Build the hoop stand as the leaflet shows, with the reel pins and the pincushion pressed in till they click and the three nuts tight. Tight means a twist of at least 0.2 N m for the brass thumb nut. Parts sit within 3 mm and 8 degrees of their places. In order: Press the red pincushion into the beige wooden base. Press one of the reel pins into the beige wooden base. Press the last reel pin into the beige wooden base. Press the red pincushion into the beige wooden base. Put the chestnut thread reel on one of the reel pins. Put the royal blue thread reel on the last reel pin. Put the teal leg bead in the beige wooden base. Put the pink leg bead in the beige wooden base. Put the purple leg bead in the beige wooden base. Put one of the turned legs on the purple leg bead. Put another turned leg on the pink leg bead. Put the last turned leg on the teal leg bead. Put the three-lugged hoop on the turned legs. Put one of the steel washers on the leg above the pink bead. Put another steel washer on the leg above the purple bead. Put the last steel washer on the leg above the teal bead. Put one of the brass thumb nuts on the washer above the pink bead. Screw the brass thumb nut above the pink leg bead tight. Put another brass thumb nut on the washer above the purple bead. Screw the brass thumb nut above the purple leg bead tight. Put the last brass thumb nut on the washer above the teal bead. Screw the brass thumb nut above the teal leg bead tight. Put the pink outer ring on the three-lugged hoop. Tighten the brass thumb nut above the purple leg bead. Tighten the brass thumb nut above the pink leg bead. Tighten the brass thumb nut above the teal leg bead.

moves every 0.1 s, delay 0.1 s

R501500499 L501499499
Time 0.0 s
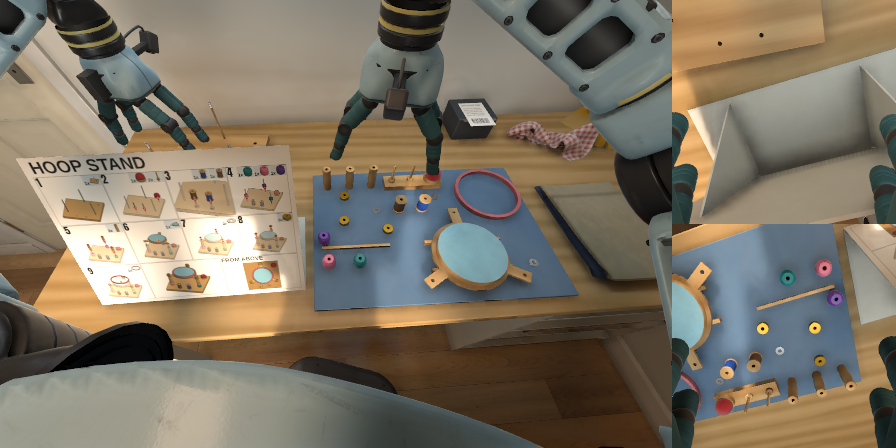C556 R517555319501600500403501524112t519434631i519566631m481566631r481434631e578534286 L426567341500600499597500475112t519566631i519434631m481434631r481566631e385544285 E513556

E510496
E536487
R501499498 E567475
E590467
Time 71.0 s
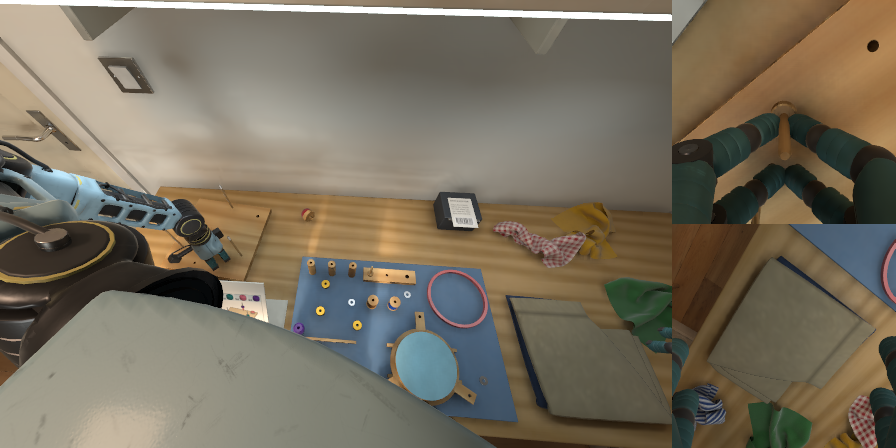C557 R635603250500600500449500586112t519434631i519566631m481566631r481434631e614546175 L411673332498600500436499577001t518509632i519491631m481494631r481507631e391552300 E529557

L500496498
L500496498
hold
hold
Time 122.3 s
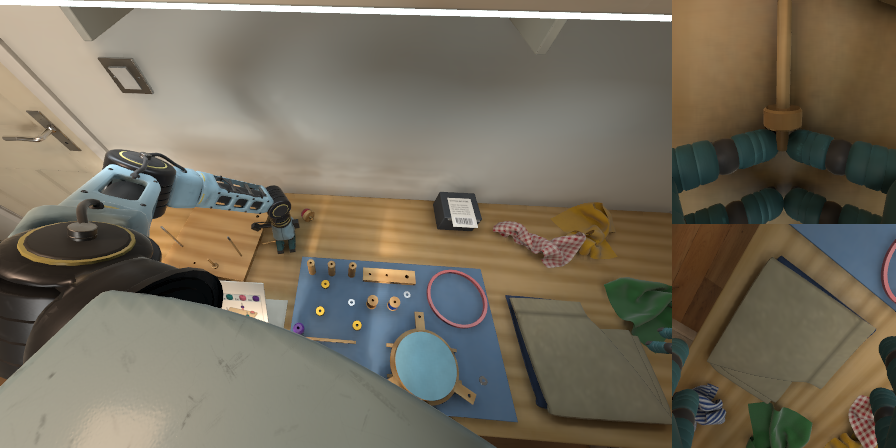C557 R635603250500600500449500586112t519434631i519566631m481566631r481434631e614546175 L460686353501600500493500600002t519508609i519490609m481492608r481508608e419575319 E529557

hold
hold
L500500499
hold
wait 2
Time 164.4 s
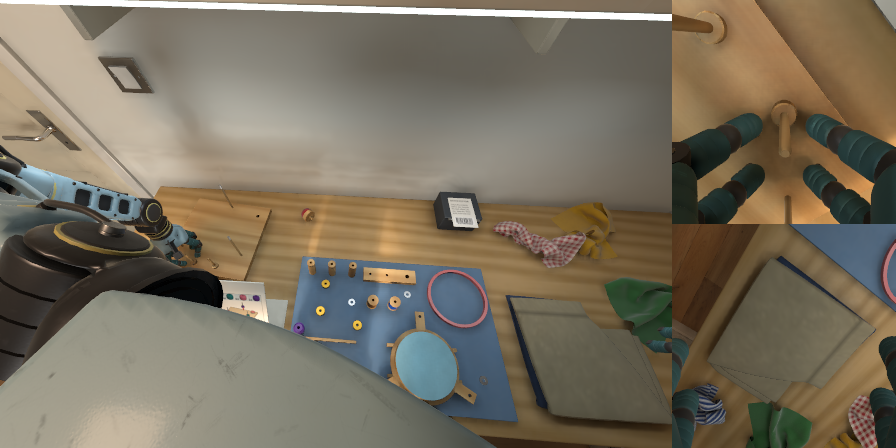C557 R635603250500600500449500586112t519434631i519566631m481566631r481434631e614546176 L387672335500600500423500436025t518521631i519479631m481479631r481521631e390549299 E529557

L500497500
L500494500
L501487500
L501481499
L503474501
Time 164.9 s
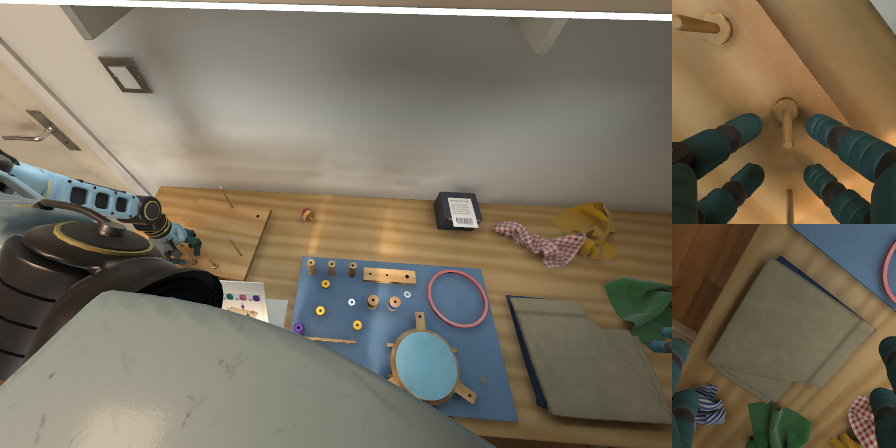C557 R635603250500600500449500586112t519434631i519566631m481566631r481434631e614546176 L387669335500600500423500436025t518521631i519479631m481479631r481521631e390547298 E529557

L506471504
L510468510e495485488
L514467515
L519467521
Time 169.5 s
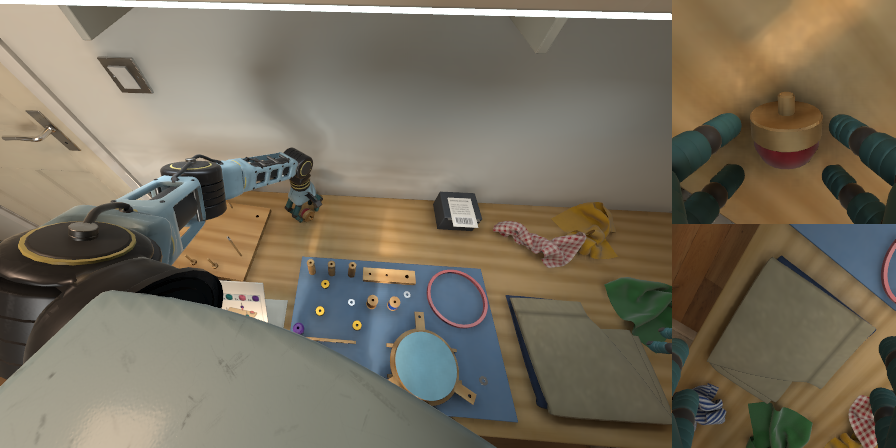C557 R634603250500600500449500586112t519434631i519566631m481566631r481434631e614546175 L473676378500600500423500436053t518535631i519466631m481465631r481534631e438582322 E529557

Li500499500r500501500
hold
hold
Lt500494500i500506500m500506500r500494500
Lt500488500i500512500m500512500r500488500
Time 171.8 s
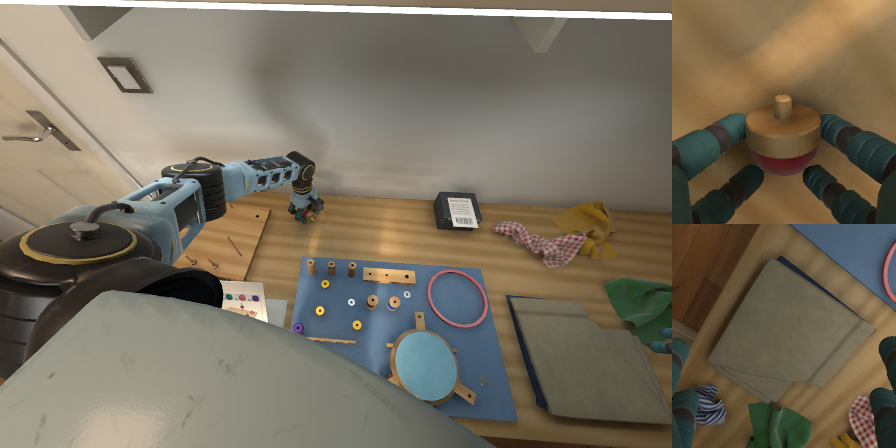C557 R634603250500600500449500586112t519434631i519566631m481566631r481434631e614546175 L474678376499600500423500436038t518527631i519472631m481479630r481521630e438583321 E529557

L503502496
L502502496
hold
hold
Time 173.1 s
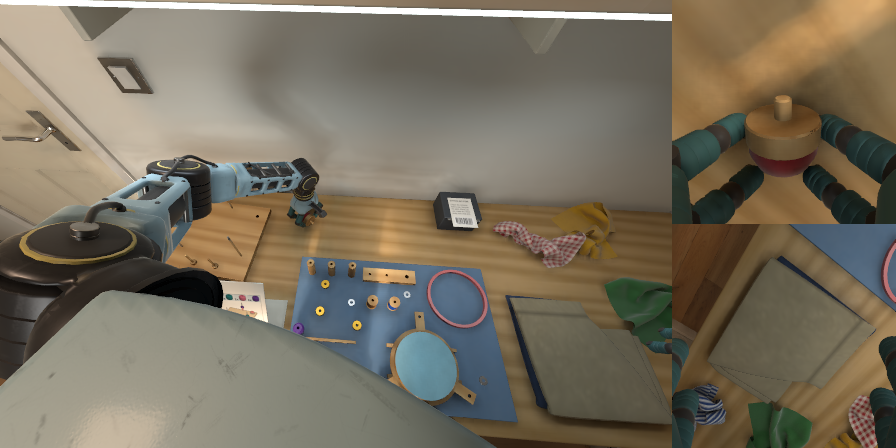C557 R635603250500600500449500586112t519434631i519566631m481566631r481434631e614546175 L473676372490599510429500430038t518526631i519472631m481479630r481520630e433581321 E529557

L490497486510491511500
L489497486510491512500
L489498486509491513500
L489498486509490513500
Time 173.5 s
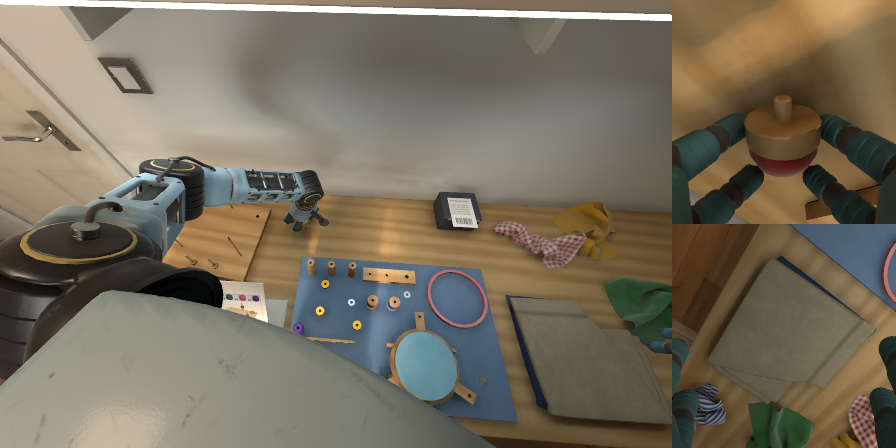C557 R635603250500600500449500586112t519434631i519566631m481566631r481434631e614546175 L469675367475595520437500422038t518526631i519472631m481479630r481520630e430580320 E529557

L491499486509490514500
L492499486509490514500
L492499486509491514500
L491499487508491514500
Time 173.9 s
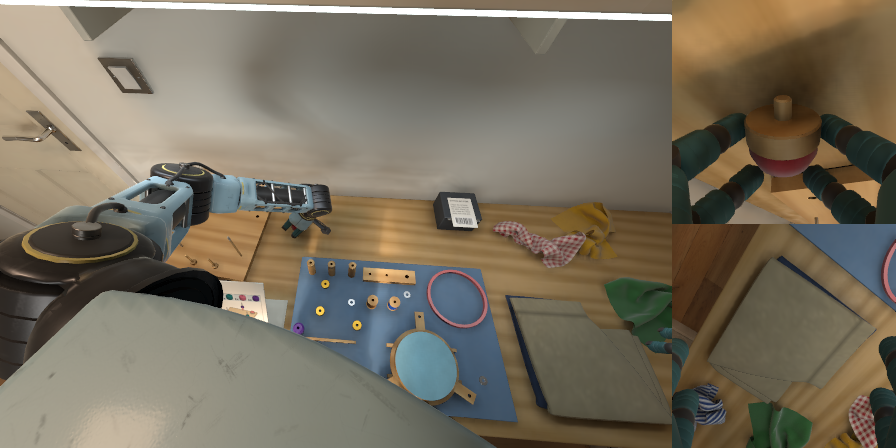C557 R635603250500600500449500586112t519434631i519566631m481566631r481434631e614546175 L465674363457586526447499415038t518526631i519472631m481479630r481520630e432583320 E529557

L491500487507491514500
L491500488506491514500
L492501488506492513500
L493502490505492512500
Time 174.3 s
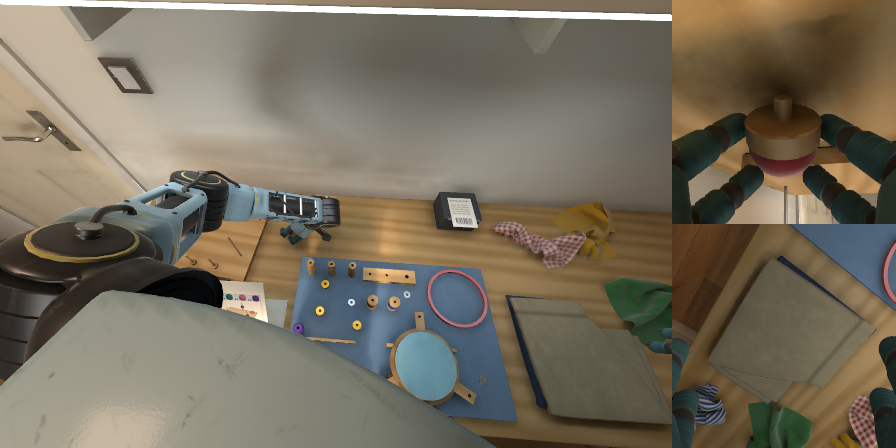C557 R635603250500600500449500586112t519434631i519566631m481566631r481434631e614546175 L462674358440575527457499410038t518526631i519472631m481479630r481520630e438586319 E529557

L493503491505493511500
L494503492504494510500
L496502494502496507500
L498501497501498503500
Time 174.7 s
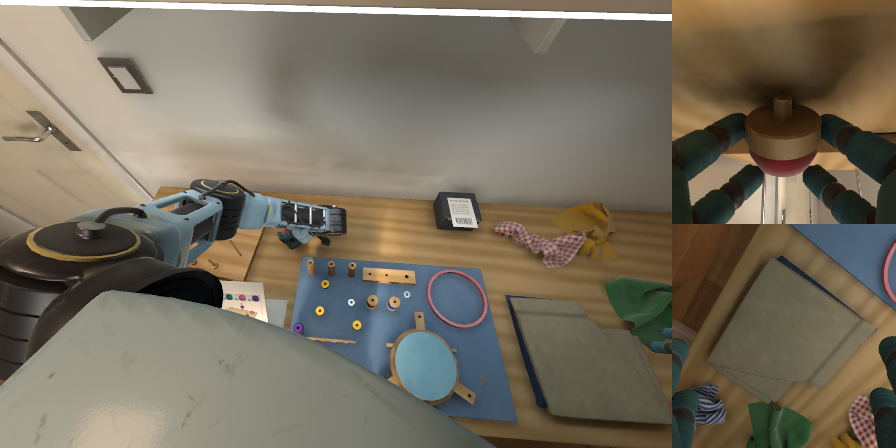C557 R634603250500600500449500586112t519434631i519566631m481566631r481434631e614546175 L459675355429565526465499406038t518526631i519472631m481479630r481520630e444590317 E529557

L499500499
hold
hold
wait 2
L498500500
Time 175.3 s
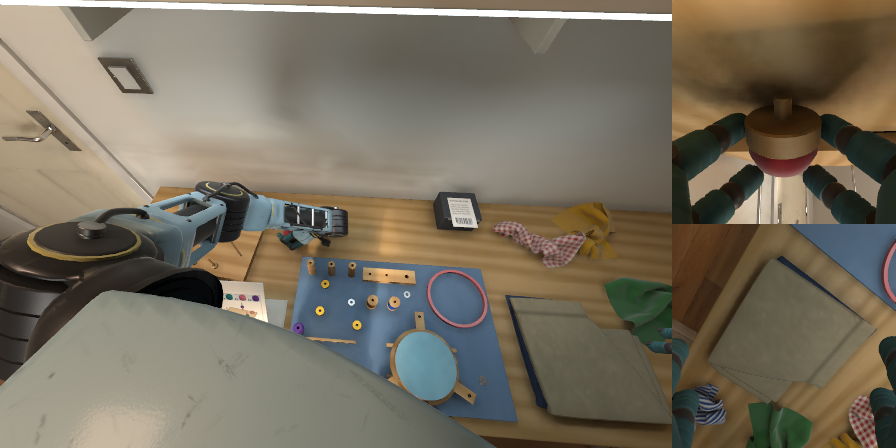C557 R635603250500600500449500586112t519434631i519566631m481566631r481434631e614546175 L459675355427564525466499406038t518526631i519472631m481479630r481520630e446591316 E529557

L498501501
hold
hold
hold
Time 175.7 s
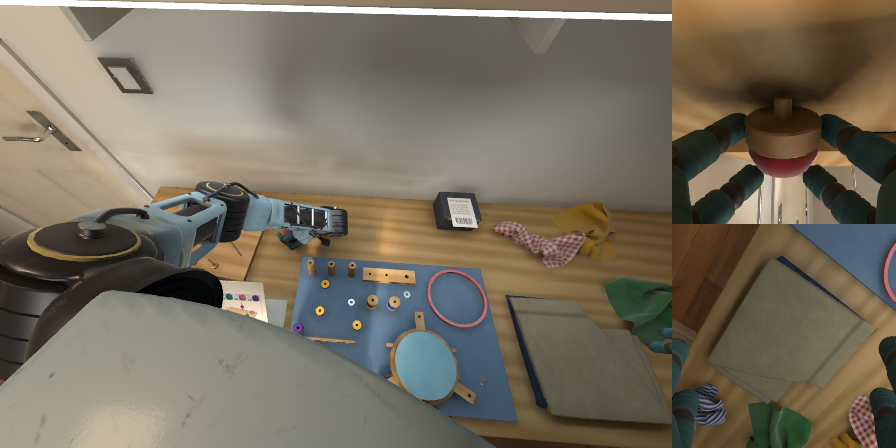C557 R634603250500600500449500586112t519434631i519566631m481566631r481434631e614546176 L459675355427564525466499406038t518526631i519472631m481479630r481520630e446591317 E529557

Lt500498500i500504499
Lt501500500i500499500
Lt500502500i500498500m500498500r500502500
Lt500504500i500496500m500495500r500505500
Lt500510500i500490500m500487501r500514501
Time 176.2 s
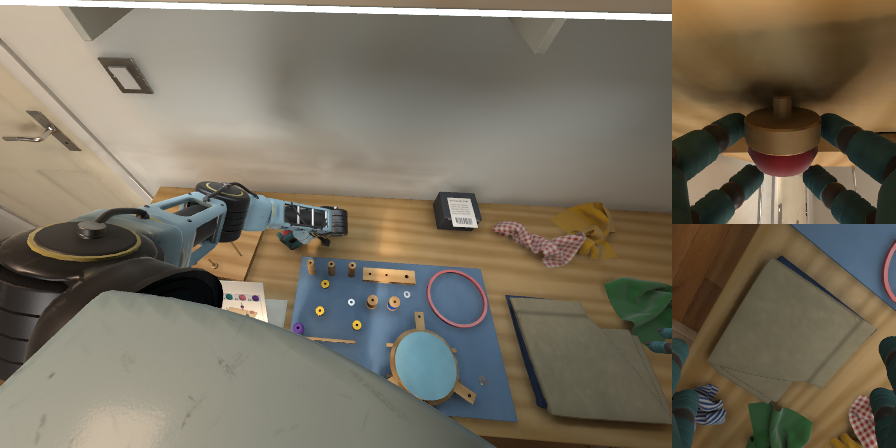C557 R634603250500600500449500586112t519434631i519566631m481566631r481434631e614546175 L459675355427564525466499406040t519527631i519471631m481479630r481521630e446591316 E529557

Lt500508500i500492500m500488501r500513501
L499499499i500496500m500491501
Lm500495500r500505500
Li500501500m500497500
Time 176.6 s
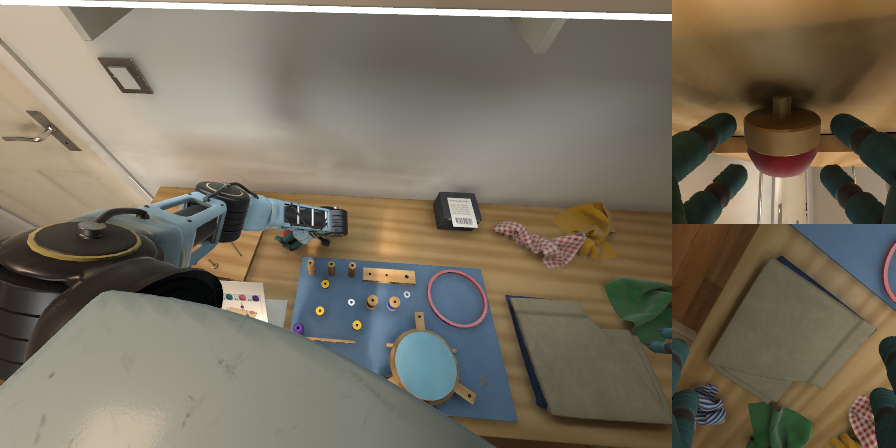C557 R634603250500600500449500586112t519434631i519566631m481566631r481434631e614546175 L459675355427564525466499406057t519536631i519463631m481467631r481533631e446591316 E529557

hold
hold
L499500499500500499500
L499500499499500497500
L499499499498500494500
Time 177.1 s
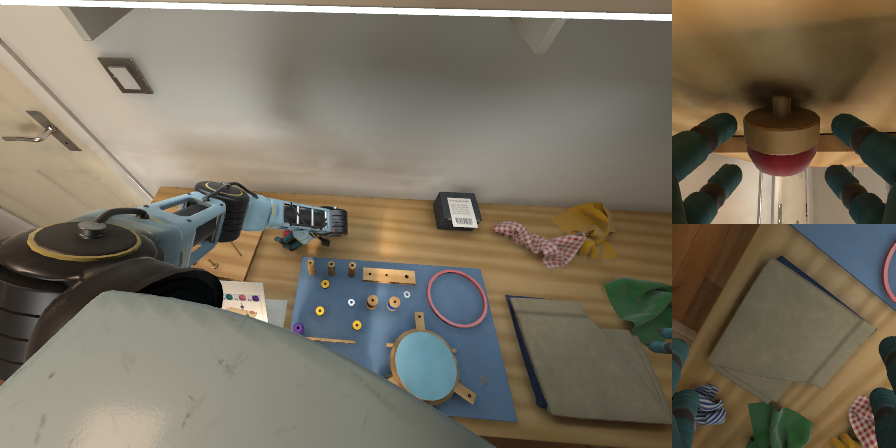C557 R634603250500600500449500586112t519434631i519566631m481566631r481434631e614546175 L459675355428564525466499406056t519536631i519464631m481464631r481536631e446591316 E529557

L500498499497500490500
L499498500496499487500
L499497500495499484500e474486505
L499497500494499482500
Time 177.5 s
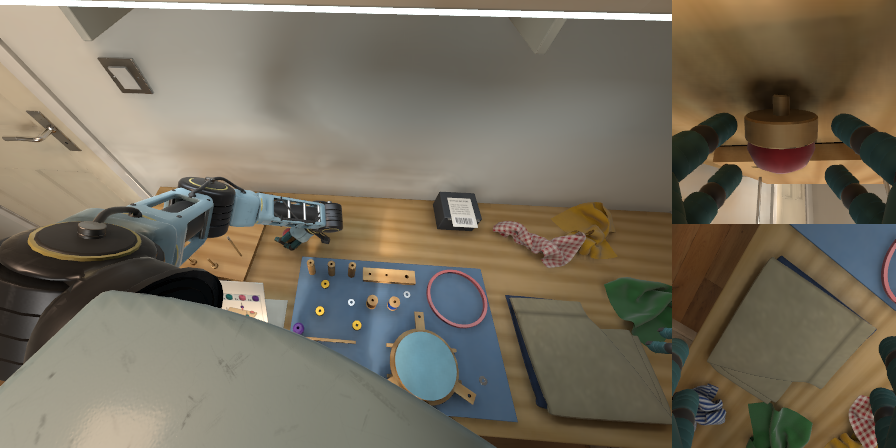C557 R634603250500600500449500586112t519434631i519566631m481566631r481434631e614546175 L459675355436574522466499406056t519536631i519464631m481464631r481536631e440589317 E529557

L500497500493499480500
L500497500493499480500
L500497500494499480500
L500497500494499480500
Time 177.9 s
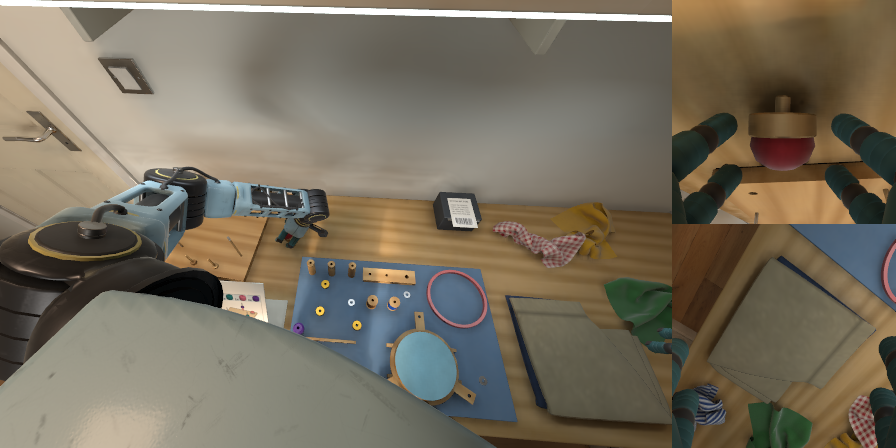C557 R635603250500600500449500586112t519434631i519566631m481566631r481434631e614546175 L460675355455588515467500406056t519536631i519464631m481464631r481536631e430584318 E529557

L501498500493499480500
L501498501493499479500
L500498501493499479500
L497498500494499479500
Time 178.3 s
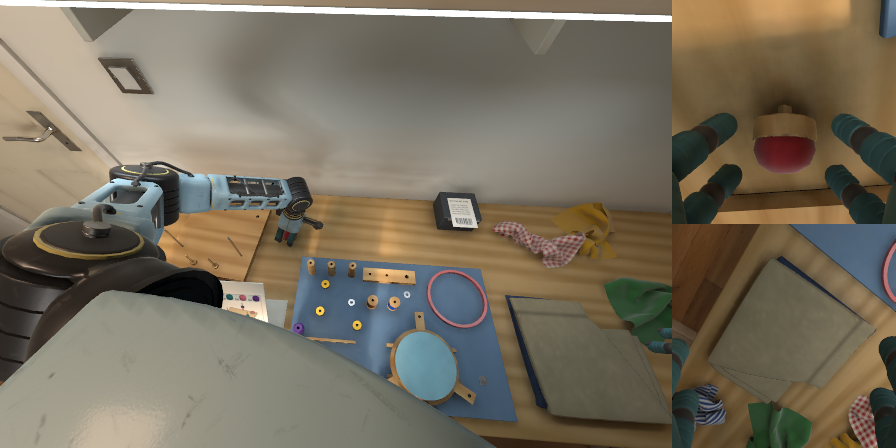C557 R635603250500600500449500586112t519434631i519566631m481566631r481434631e614546175 L462674355478597507468500405056t519536631i519464631m481464631r481536631e420580317 E529557

L496499500494499480500
L495500500494499480500
L495501501494500479500
L494502501494500479500
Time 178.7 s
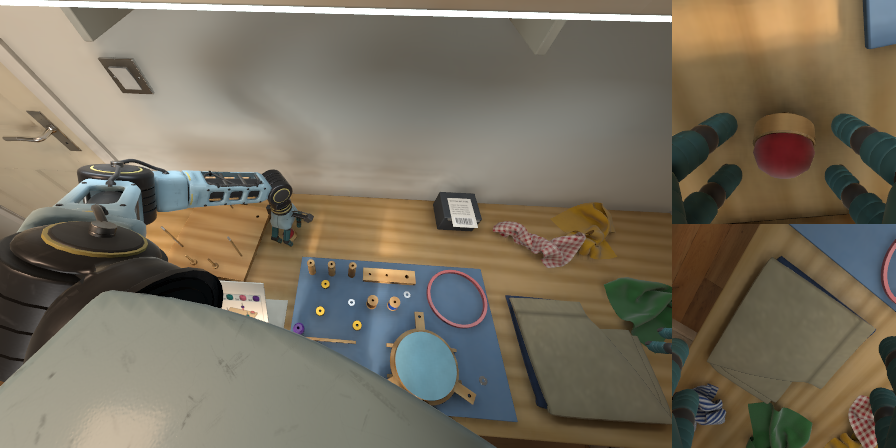C557 R635603250500600500449500586112t519434631i519566631m481566631r481434631e614546175 L462674355503600499469500405056t519536631i519464631m481464631r481536631e413576314 E529557

L493503501494500479500
L493503502494500480500
L493503502494500480500
L494503502494500480500
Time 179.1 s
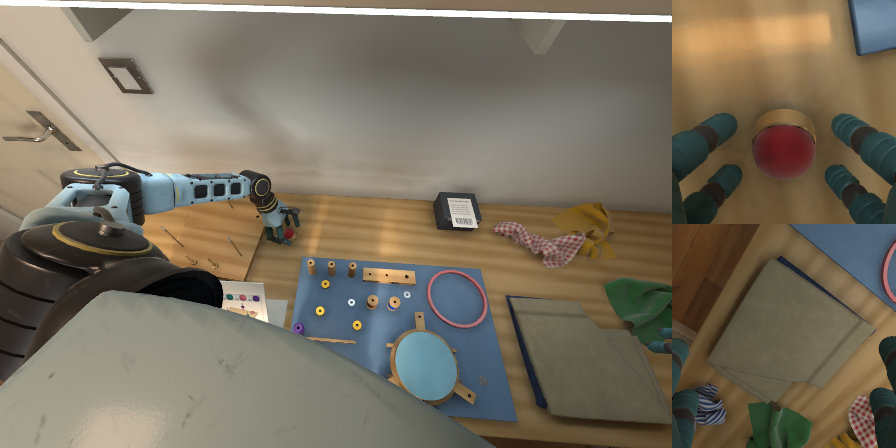C557 R635603250500600500449500586112t519434631i519566631m481566631r481434631e614546175 L460675355528596491469500405056t519536631i519464631m481464631r481536631e409576311 E529557

L494502501495500481500
L495501501496499484500
L496501500497499487500
L497501499498500490500
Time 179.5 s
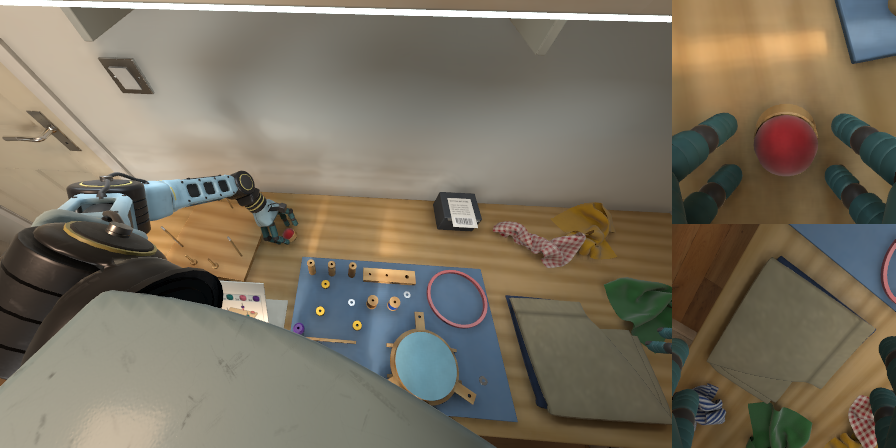C557 R635603250500600500449500586112t519434631i519566631m481566631r481434631e614546175 L459676356548586485470500405056t519536631i519464631m481464631r481536631e410579309 E529557

L498500499499500493500
hold
hold
L500500499
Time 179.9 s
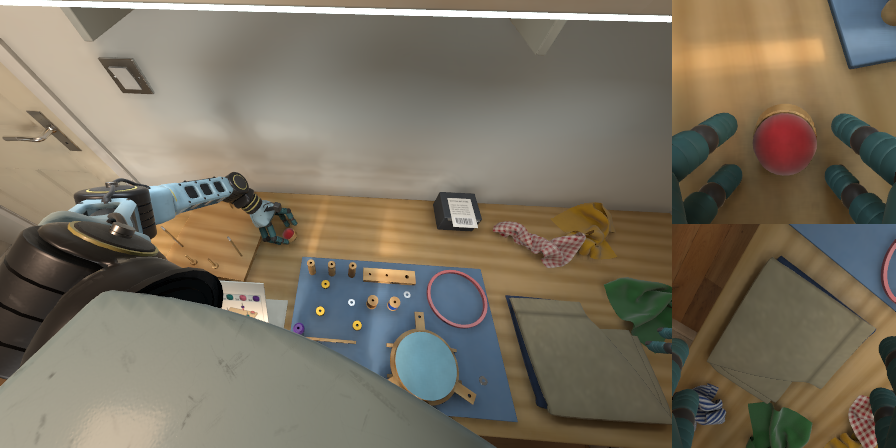C557 R635603250500600500449500586112t519434631i519566631m481566631r481434631e614546175 L459676356555582484470501405056t519536631i519464631m481464631r481536631e411582308 E529557

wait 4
L500499499
hold
hold
hold
L501501498t500498500i500504500m500504500r500496500
L502503498t500496499i500506499m500506499r500494499
L504505498t500498500i500502500m500503500r500497500
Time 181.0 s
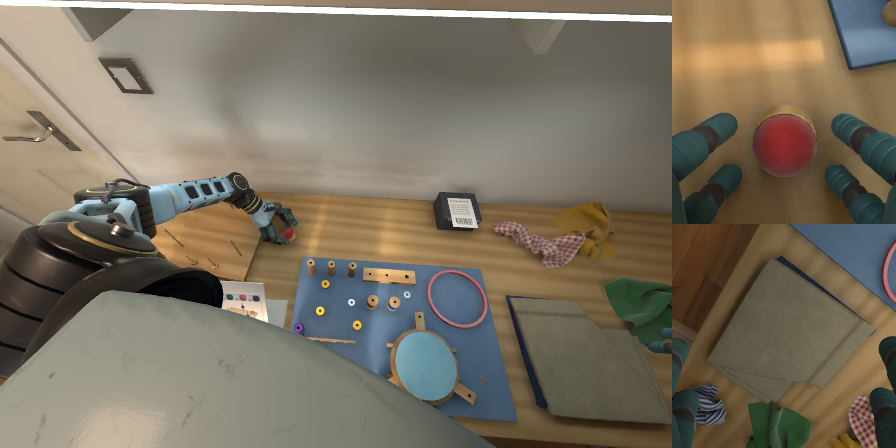C557 R635603250500600500449500586112t519434631i519566631m481566631r481434631e614546175 L459676355555582484470501405055t519536631i519464631m481465631r481535631e411582308 E529557

L504505498t500496499i500506499m500506499r500494499
L505504497t500498500i500503500m500503500r500497500
L504504498t500499500i500499500m500499500r500501500
Li500498501m500497501
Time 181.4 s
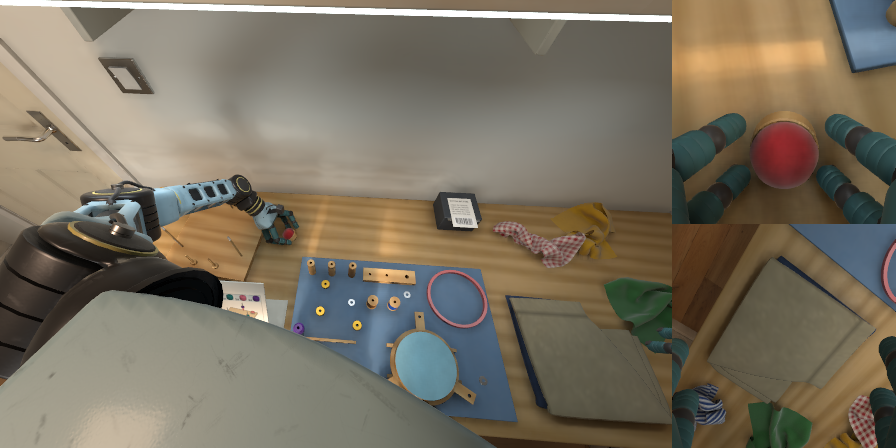C557 R635603250500600500449500586112t519434631i519566631m481566631r481434631e614546175 L461678355555582484470501405046t519532631i519470631m481471630r481529630e412583308 E529557

L501501499i500498500
Lr500503501
hold
Lr500503501
Lt500495500i500505500m500505500r500496501
hold
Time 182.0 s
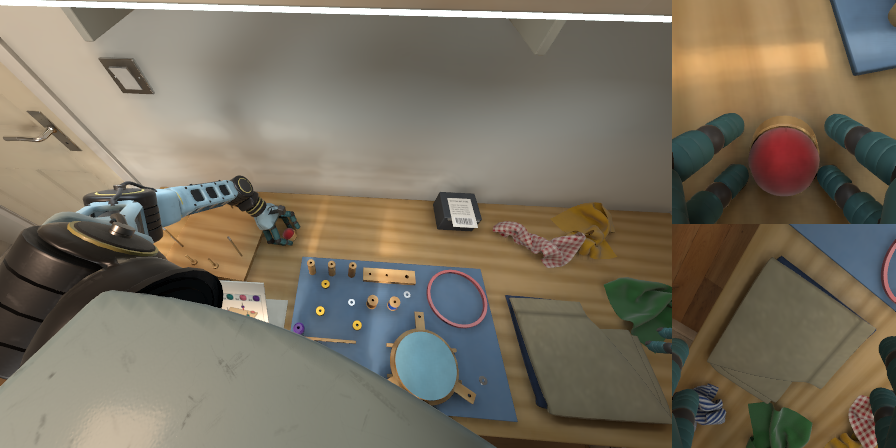C557 R635603250500600500449500586112t519434631i519566631m481566631r481434631e614546176 L461678355554582484470501405048t519532631i519468631m481469631r481530631e413584309 E529557

Lt500495500i500505500r500495500
Lt500495500i500505500m500505500r500495500
Lt500495500i500505500m500505500r500495500
Lt500495500i500505500m500505500r500495500
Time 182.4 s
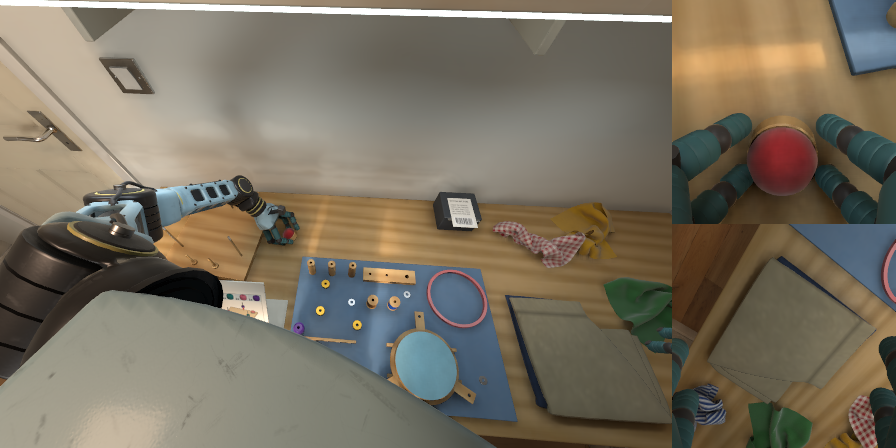C557 R635603250500600500449500586112t519434631i519566631m481566631r481434631e614546176 L461678355554582484470501405036t519526631i519473631m481473631r481529631e413584309 E529557

Lt500495500i500505500m500505500r500495500
Lt500495500i500505500m500505500r500495500
Lt500495500i500505500m500505500r500494500
Lt500499500i500501500m500502500r500498500
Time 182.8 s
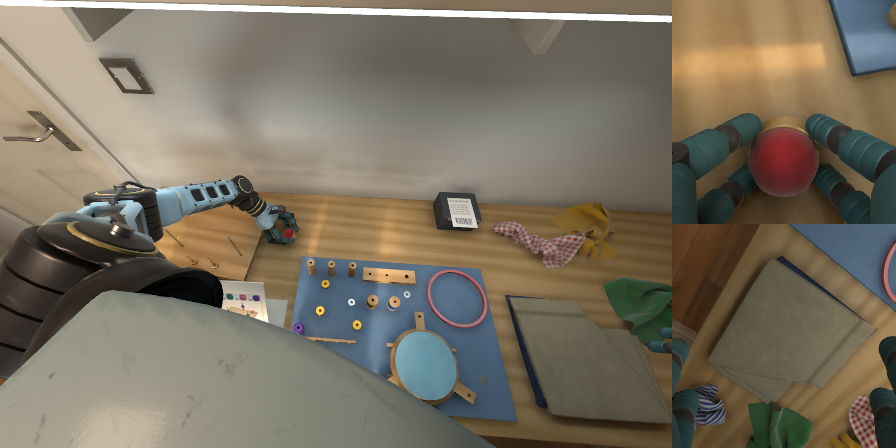C557 R635603250500600500449500586112t519434631i519566631m481566631r481434631e614546176 L461678355554582484470501405025t519520631i519479631m481478631r481527631e413584309 E529557

Lt500497498i500506498m500506498r500493498
Lt500493497i500511496m500511496r500489497
Li500511496m500511496
Lr500494498
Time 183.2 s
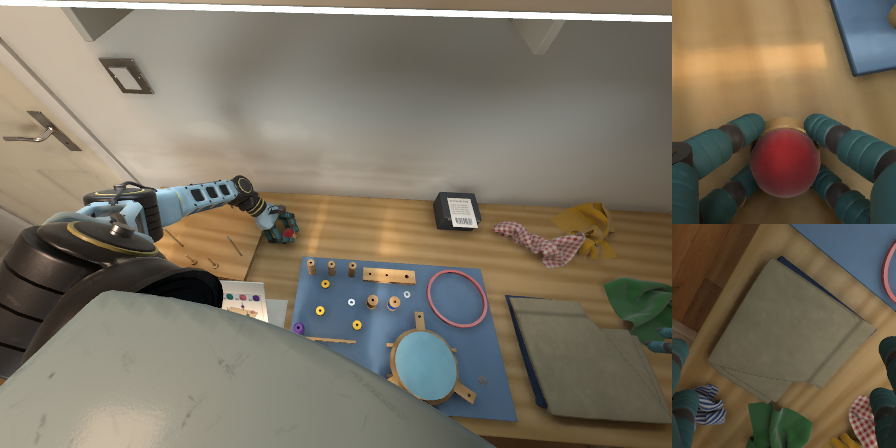C557 R635603250500600500449500586112t519434631i519566631m481566631r481434631e614546176 L461678355554582484470501405022t519519630i519481631m481480631r481522630e413584309 E529557

Li500508497
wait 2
L499499499
L499498499
L500496499i500506498m500508498r500496499e498495503
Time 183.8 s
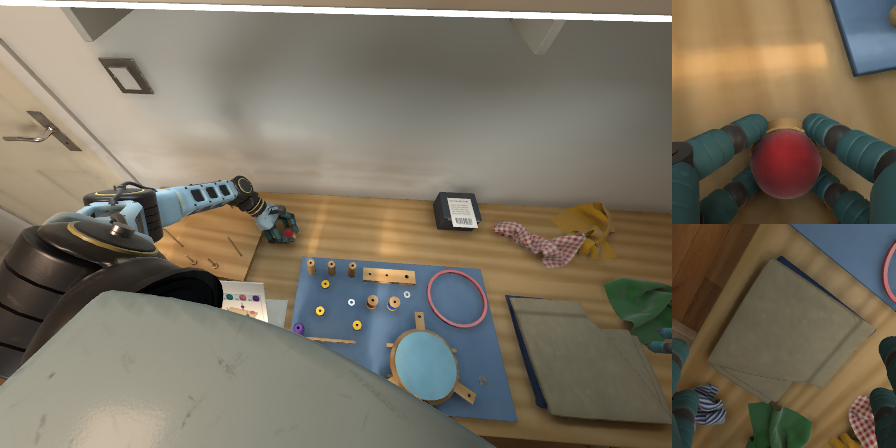C557 R635603250500600500449500586112t519434631i519566631m481566631r481434631e614546176 L461678355555582484470501405020t519519630i519483630m481481630r481522630e413584308 E529557

L500493499t499496499i500504499m500506499r500497500
L499489500
L499486500
L496485501500500502500i500504499
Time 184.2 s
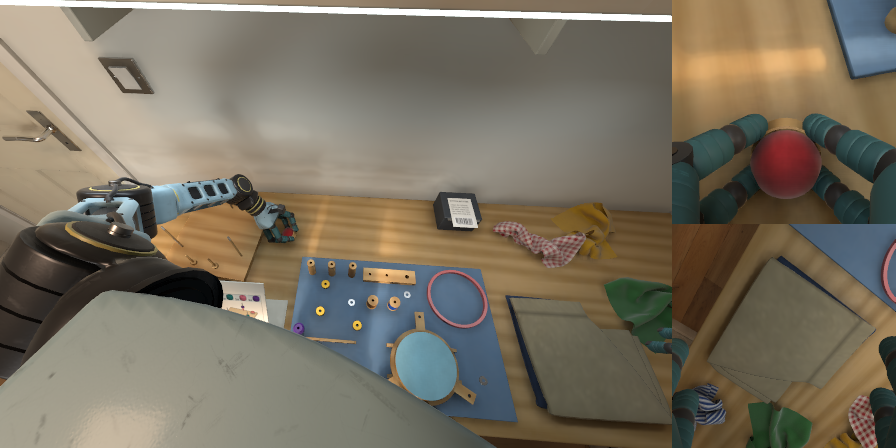C557 R635603250500600500449500586112t519434631i519566631m481566631r481434631e614546175 L462676355554582484470502405020t519519630i519482630m481480631r481523631e411581309 E529557

L494486501500499503500
L490486504501498506500
L488485506501497508500
L486485509502496510500
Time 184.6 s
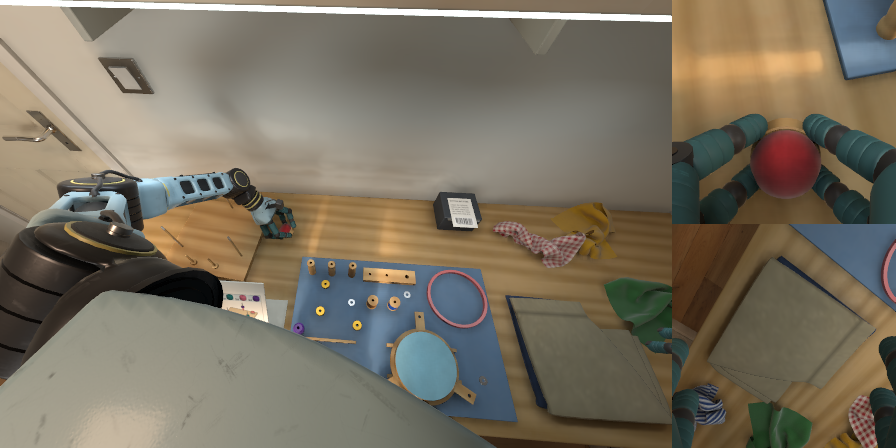C557 R635603250500600500449500586112t519434631i519566631m481566631r481434631e614546175 L459671356551585485471501404020t519519630i519482630m481480631r481522631e408577309 E529557

L483486509502496512500
L482486510503496513500
L481486510503495514500
L482487511503495514500
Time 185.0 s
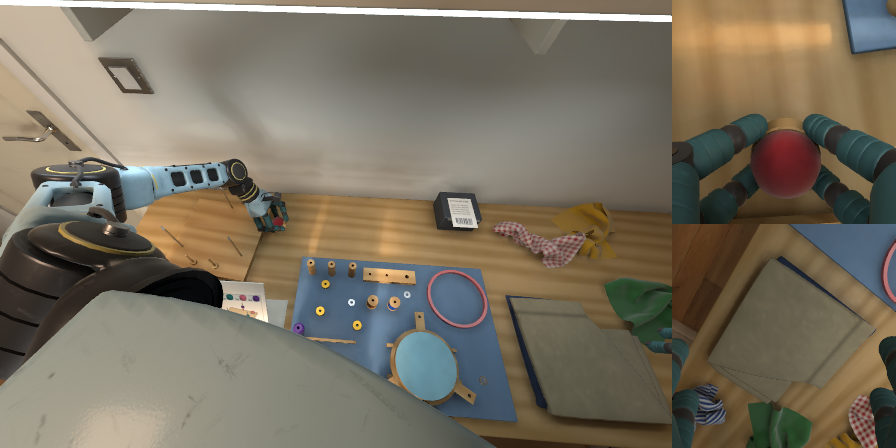C557 R635603250500600500449500586112t519434631i519566631m481566631r481434631e614546175 L454666359539591490476500403020t519519630i519482630m481480631r481523631e404571310 E529557

L481488511502495514500
L480487511502495514500
L480487511503495513500
L479489511503495513500
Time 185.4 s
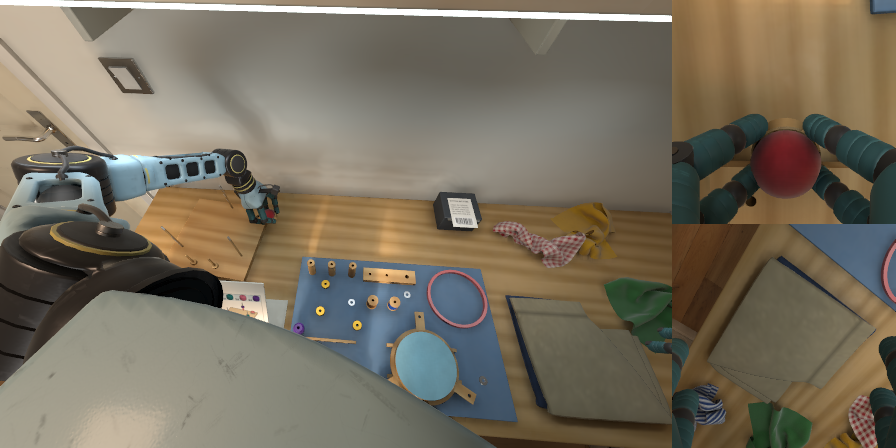C557 R635603250500600500449500586112t519434631i519566631m481566631r481434631e614546175 L446662364523597495482499402020t519519630i519483630m481480631r481523631e403567310 E529557

L478491513502496512500
L478493513502496511500
L479495513501497510500t500495499m500508497r500495499
L481498512501497508500t500494498i500506498m500510496r500494498
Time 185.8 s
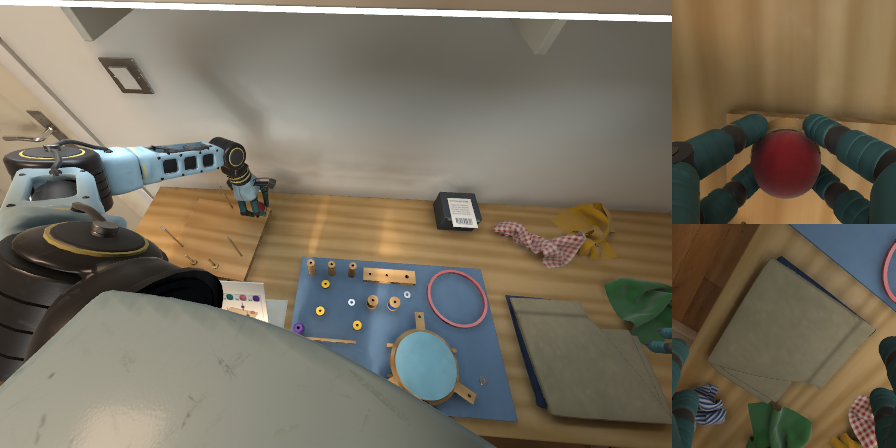C557 R635603250500600500449500586112t519434631i519566631m481566631r481434631e614546175 L438659369509600499487500401020t519519630i519483630m481480631r481523631e403565311 E529557

L484500511501498506500t500495499i500504499m500508497r500495499
L489501508t499496499i500503499m500507498r500497499
L493501505501499502500
hold
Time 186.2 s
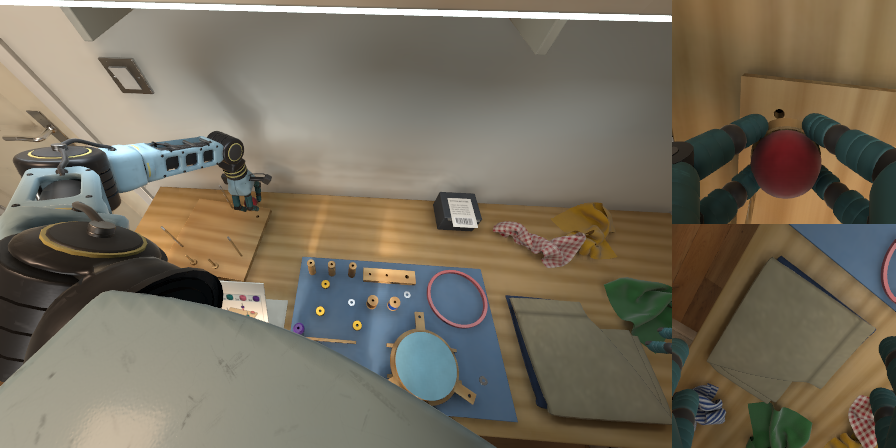C557 R635603250500600500449500586112t519434631i519566631m481566631r481434631e614546175 L432659373501600500490500400019t519518630i519483630m481480630r481523631e405566312 E529557

hold
L499499499500500501500
hold
hold
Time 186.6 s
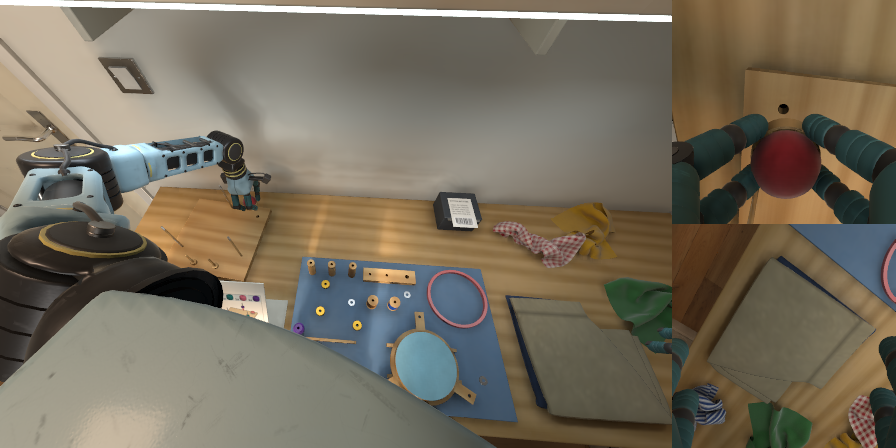C557 R635603250500600500449500586112t519434631i519566631m481566631r481434631e614546175 L432659373500600500491500400020t519519630i519483630m481480631r481523631e405566312 E529557

L500502499
L500504500
L500507500
L501510500500500499500
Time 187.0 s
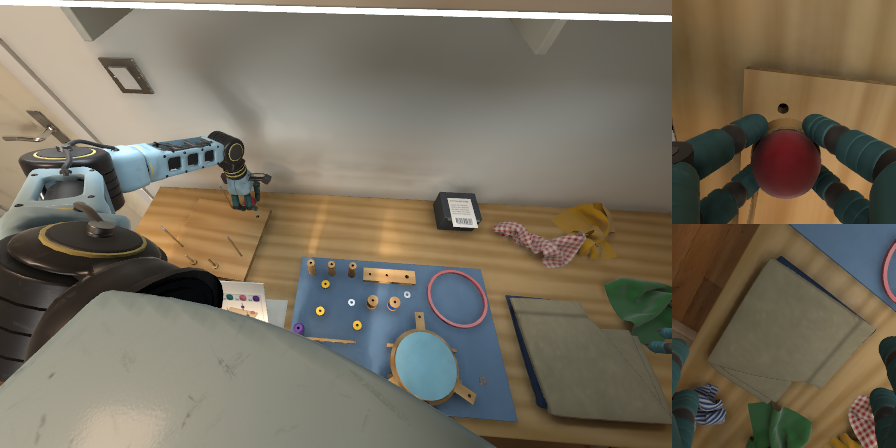C557 R635603250500600500449500586112t519434631i519566631m481566631r481434631e614546175 L431659374499600500491500400020t519519630i519483630m481480631r481523631e405567312 E529557

L501514500
L501517500
L501518500
L500518500
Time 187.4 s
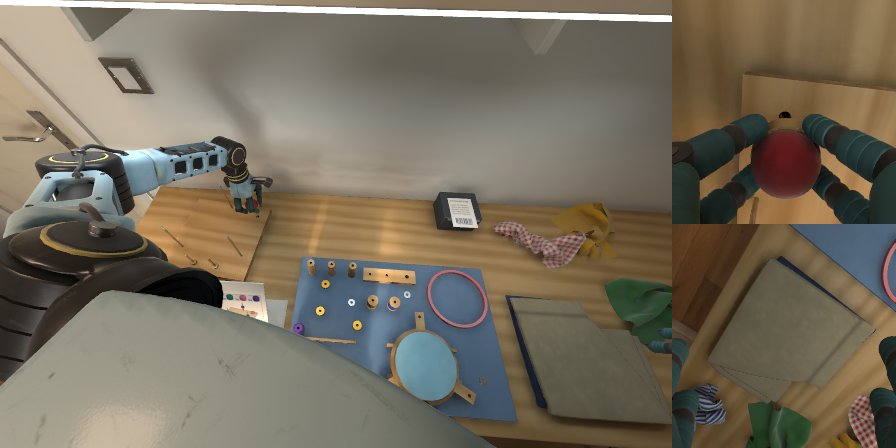C557 R635603250500600500449500586112t519434631i519566631m481566631r481434631e614546175 L432664374500600500491500400020t519519630i519483630m481480631r481523631e408570313 E529557

L500516500
L500513499
L500509499
L500506498
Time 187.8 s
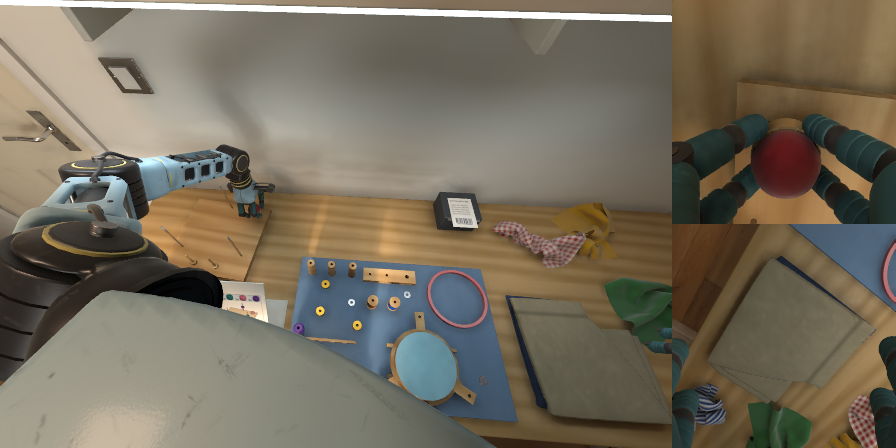C557 R635603250500600500449500586112t519434631i519566631m481566631r481434631e614546175 L432670374500600499491499400020t519519630i519483630m481480631r481523631e411574314 E529557

hold
hold
hold
L499501500
L499502500
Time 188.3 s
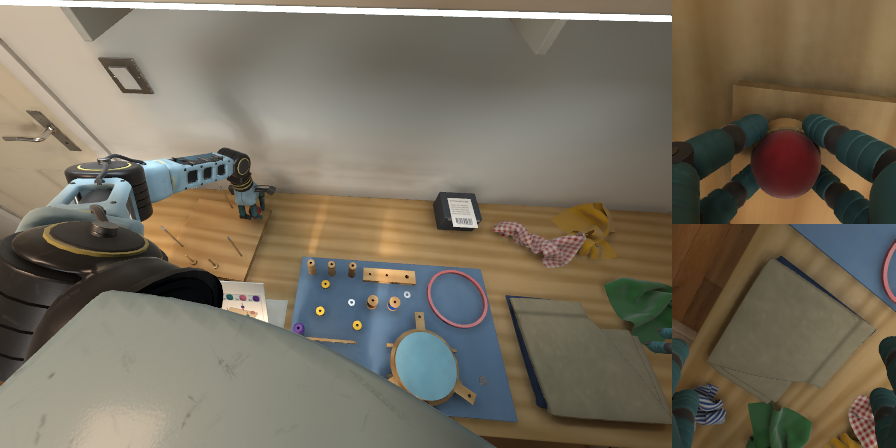C557 R635603250500600500449500586112t519434631i519566631m481566631r481434631e614546175 L432672374500600500491500400020t519519630i519483630m481480631r481523631e412575314 E529557

L500503500
L500504500
L499505499
L499506499t500495498i500504499m500508497r500495499
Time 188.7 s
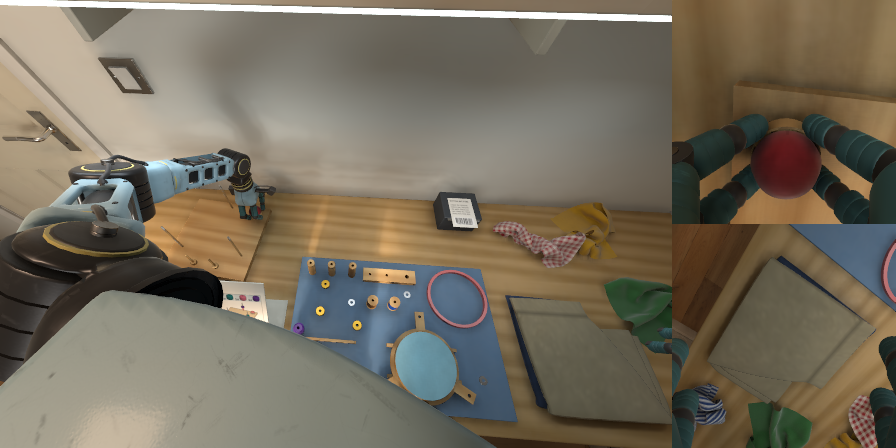C557 R635603250500600500449500586112t519434631i519566631m481566631r481434631e614546175 L432673374500600500491500400020t519519630i519483630m481480630r481523631e412575314 E529557

L499506499t500494498m500509497r500494499
Li500506499m500510497r500493498
Lt499496499i500502500m500507498r500496499
Li500503500
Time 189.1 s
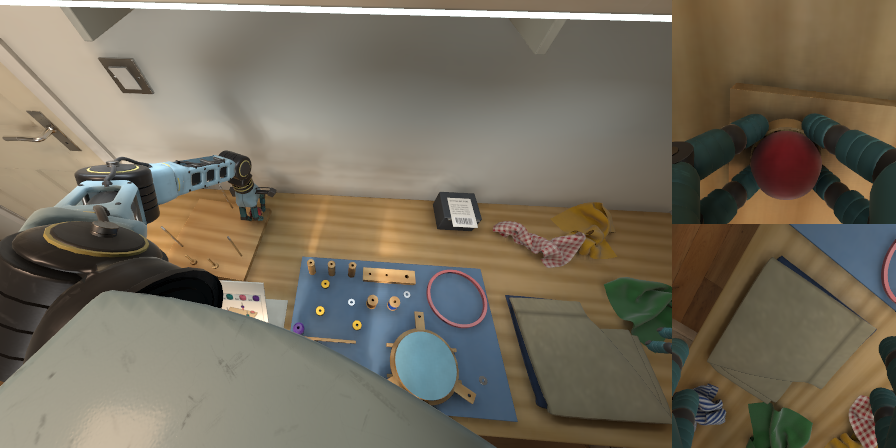C557 R635603250500600500449500586112t519434631i519566631m481566631r481434631e614546175 L432675374500600500491500400019t519518630i519483630m481481630r481523631e413576314 E529557

Lt499495499i500504499m500508498r500494499
Lt500493498i500506498m500511497r500493498
L499502500t500489496i500512495m500517494r500486496
L499503500t500488495i500515494m500520492r500484495
